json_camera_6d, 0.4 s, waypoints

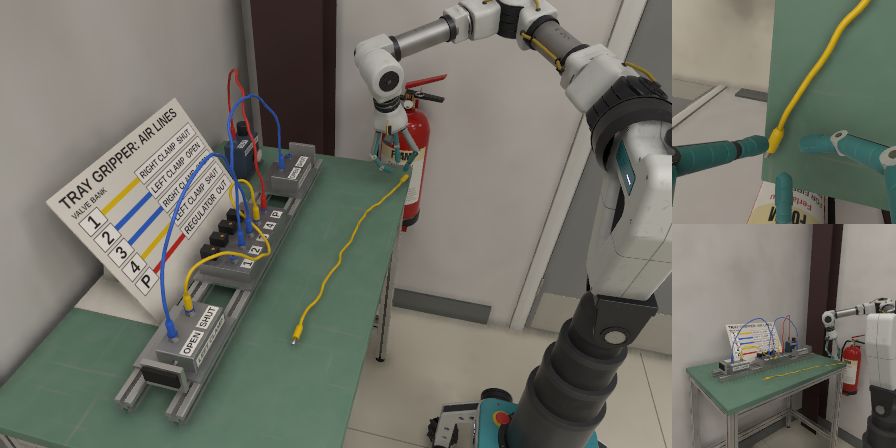R 162 -154 1296, 21 59 78, -80 -35 49, 30, tips 0 -22 199, 18 11 199, -19 11 200. Camera 740, 1 -78 -62
{"arm": {"position": [0.162, -0.154, 1.296], "rotation": [-0.559, 0.726, -0.401, -0.801, -0.349, 0.486], "gripper": 0.030, "thumb": [0.000, -0.022, 0.199], "index": [0.018, 0.011, 0.199], "middle": [-0.019, 0.011, 0.200]}}

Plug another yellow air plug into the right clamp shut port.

{"arm": {"position": [0.178, -0.152, 1.318], "rotation": [-0.469, 0.778, -0.418, -0.852, -0.274, 0.447], "gripper": 0.030, "thumb": [0.000, -0.022, 0.200], "index": [0.019, 0.011, 0.199], "middle": [-0.018, 0.011, 0.200]}}
